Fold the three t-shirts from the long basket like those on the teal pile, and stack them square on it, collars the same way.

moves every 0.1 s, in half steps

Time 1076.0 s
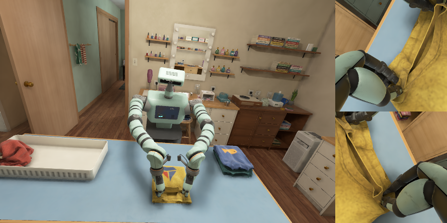C524 R505667386485594531537535414000t513537602i515548605m504547604e464611452 L545668385507595531524468592000t514464602i518452605m504451605e575610460

R499498502t502510496i501489496m500497498 L502498501t500490496i499509496m500504498
R499496504500500500500t501500500i502496499m500501500 L501496503t499499500i499503499m500501500
Rt500493502i502501500m500503501 Lt499506502i499499501m500499501
Rt499492502i501502500 Lt499507502i499498501m500498501
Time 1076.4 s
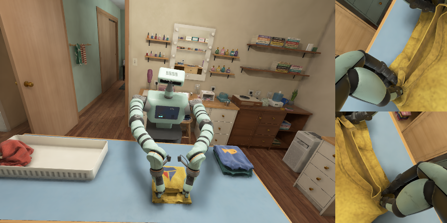C524 R505667385485594531537535414002t514534603i518548605m504549605e465611452 L545668384507595531524468592003t514466603i518451605m504451605e574610460

Rt499492502m499502501 Lt499507501
Ri500503500m500503500 Li500498500m500498500
Rt500494500i500505500m500505500 Lt500505500i500495499m500495499
Rt500496500 Lt500504500
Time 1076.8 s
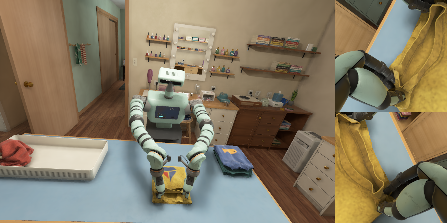C524 R505667385485594531538535414013t513526605i518552605m504552605e465611452 L545668384508595531524468592013t513473604i517448605m504448605e574610460

Li500497500m500497500
hold
hold
Rt500498500i500502500m500502500 Lt500503500i500497500m500497500
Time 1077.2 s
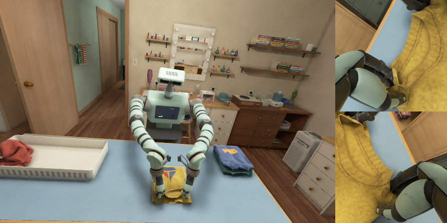C524 R505667385485594531538535414019t513524605i518555605m504555605e465611452 L545668384508595531524468592018t513476604i517445605m504445605e574610460

Rt500495500i500505500m500505500 L500496504t500505500i500495500m500495500
R498494506i500504500
hold
R500496506
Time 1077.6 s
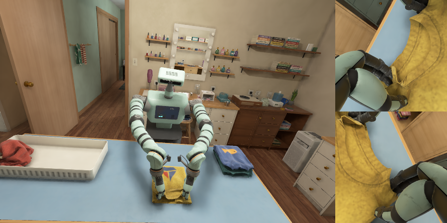C524 R505667385485594531537535414027t512519605i518559605m504559605e466611452 L545668384508595531524468592028t513480604i517440605m504440605e573610460

L500496506
Rt500499500i500502500m500501500 Lt500503500i500498500m500498500
Rt500496500i500505500m500504500 Lt500505500i500496500m500496500
Rm500504500
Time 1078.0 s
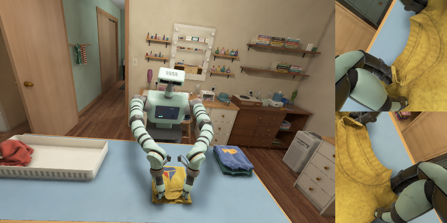C524 R505667385485594531537535414031t512518605i518561605m504561605e466611452 L545668384508595531524468592032t513483604i517438605m504438605e573610459

hold
hold
hold
R498496506498500499500 L500494504
R498492499491500496500 L503492499492498503500
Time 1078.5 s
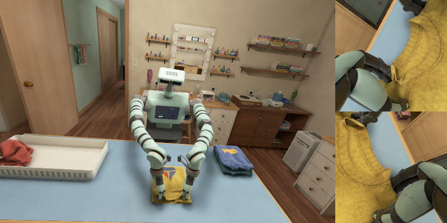C524 R505667385485594531538534414036t512515605i518564605m504564605e465611452 L545668383507595531524468592037t512485604i517436605m504436605e573610459

R498488495483500493500 L503490493483500506500
R497488492480500490500 L504488491479500504500
R497488490480500490500 L501488492477500504500
R500488489480500490500 L501488492478500506500
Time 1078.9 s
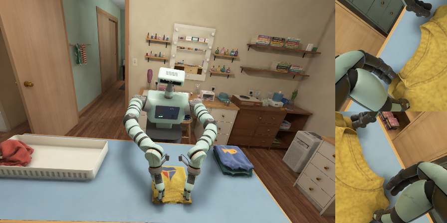C524 R505665381490598517539520410036t512515605i518564605m504564605e456609451 L545667380504599516525483595037t513485604i517436605m504436605e582608460

R500490489478500489500e477496499 L503488488478500506500e522494505
R499492487478500491500 L503492486478500506500
R500492485480500492500 L502492484478500506500
R500494485480500490500 L502494484478500506500
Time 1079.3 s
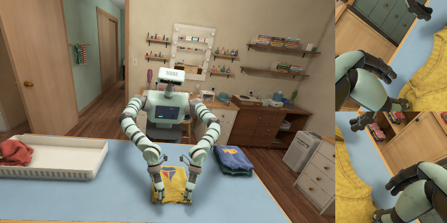C524 R506665377497600501540502408036t512515605i518564605m504564605e450608451 L546665375499600500526501597037t512486604i517436605m504436605e587607461

R499494482480500490500 L504494484478500506500
R500494483480500490500 L502494484478500506500
R500492485480500492500 L502492484479500504500
R500480496 L502480494488500504500
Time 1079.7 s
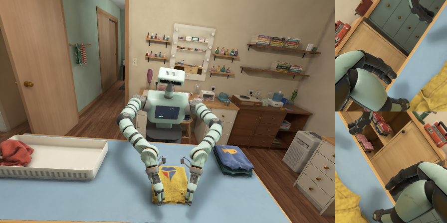C524 R506664372504599486540485409036t512515605i518564605m504564605e447609452 L546664370495598483525517595037t512486604i517436605m504436605e590608462

R500468504 L500468504497500501500
R501462509502500501500 L498462510503500499500
R498462510 L497462512
R498462510502500501500 L498462510503500499500
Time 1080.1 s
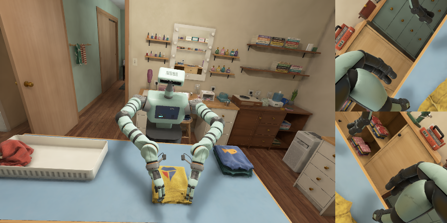C524 R506657372504599486540485409036t512515605i518564605m504564605e445605452 L546657371495598483525518595037t512486604i517436605m504436605e592604463

R501466509504500501500 L499464508
R500478506 L500478506502500501500
L500492504502500501500
hold
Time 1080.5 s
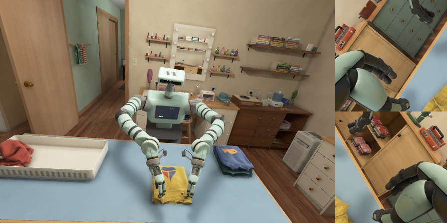C524 R506653373504599487540487409036t512515605i518564605m504564605e445603452 L546653372495599485525516595037t512486604i517436605m504436605e592602463

L499496504
hold
hold
hold
R501496503 L499496502
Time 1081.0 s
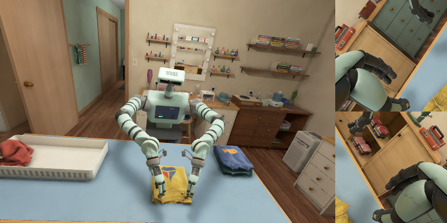C524 R506653373504599487540487409036t512515605i518564605m504564605e445603452 L546653372495599485525516595037t512486604i517436605m504436605e592602463

hold
hold
hold
R487478521503486503500t500498500i500501500m500501500 L507478525503514497500t500501500i500499500m500499500
R475458540508472507500 L515458543509528493500t500502500i500498500m500498500
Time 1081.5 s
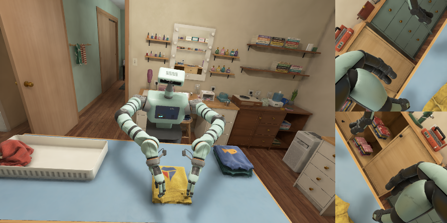C524 R505652374503599489544488411037t512515605i518564605m504564605e443602452 L546651373495599486529515594037t512486604i517436605m504436605e594601463

R474448548508468507500i500502500m500502500 L519450549509532493500e533476515
R474450548508466507500t500498500 L519450549509532493500t500502500i500498500m500498500
R473452545509466510500i500502500m500502500 L519452549512532492500
R474452543511468511500t501498500m500502500 L519454549512534492500t500502500i500498500m500498500
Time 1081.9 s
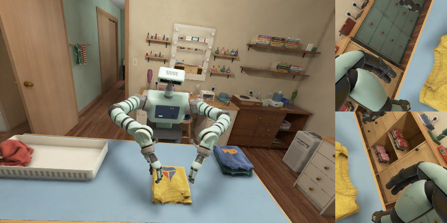C524 R498641384498600494565497424041t512513605i518566605m504566606e434598455 L550641383499600494552506585041t512488604i517434605m504434605e602595467

R475450542511468509500t501498500i500502500 L520452547511534494500
R474450543510466508500m500502500 L522450548511532494500t500502500i500498500m500498500
R475450546510466508500t500498500i500502500 L519450549512532492500
R474450548510468508500t500498500i500502500m500502500 L517452550512532492500t500502500i500498500m500498500
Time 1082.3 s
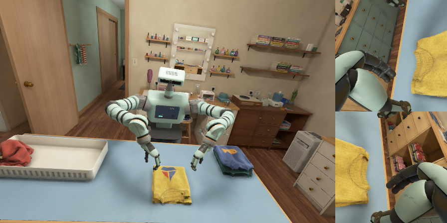C524 R492631393492600500582507443045t513511605i518568605m504568606e429594457 L554631392504600501572496570045t512490604i517432605m504432605e607592471

R473452545511468509500 L517452548511532494500
R475454540510470508500 L515454543511530494500
R487470527507482505500 L510470528509520495500
R496488511503494503500
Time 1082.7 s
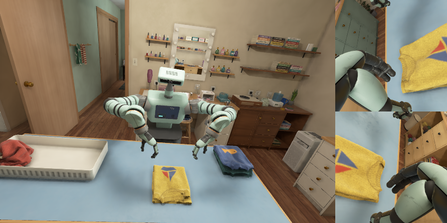C524 R487622401487599504591514460047t513509605i518569605m503569605e426590459 L557623400510599506584489553048t512491604i517431605m504430605e608588473

hold
hold
hold
hold
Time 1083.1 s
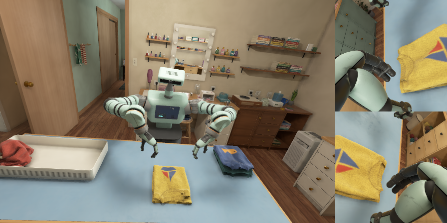C524 R487622401486599504591515461047t513509605i518569605m503569605e427590459 L557623400510599507584488553048t512491604i517431605m504430605e608588472

R509520495493492495500e505516493 L492518493494508504500
R517542485489484489500t500501500i500499500m500499500 L485540483488516508500t500499500i500501500m500501500
R521552480487480488500 L485550479485518509500
R523550481487480488500 L484550476484518508500
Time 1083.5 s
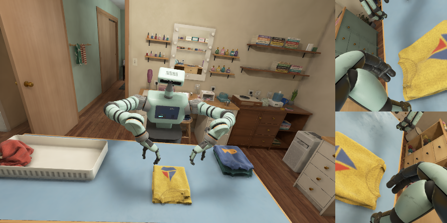C524 R490632396493600495596506471046t513510605i518569605m503569606e427596457 L553632396505600498590497543046t512490604i517431605m504431605e608595471

R522548483487482488500t500505500i500497500m500498500 L482550480484520508500i500501500m500501500
R519548484486482488500t500500499i500499500m500499500 L483548482485520509500e489544489
R518548483486480488500t500505500i500497500m500498500 L484548481485518509500t501495500i500503500m500502500
R520550482487480488500t500501500i500499500m500499500 L485550479485518509500t500498500i500502500
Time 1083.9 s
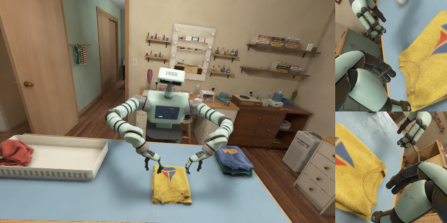C524 R495644391503599485599495486041t513513605i518566605m504567606e429607456 L548643390496599486595507529043t513488604i517433605m504432605e607605469

R521550480487482488500t500499500 L485550479485518511500t501493500i500504500m500503500
R520550482486482488500t500499500m500499500 L485550479483518510500t500501500i500501500m500501500
R520550482486482488500 L487550480484518508500t500501500
R518548483487484490500 L486548481486518507500t500502500
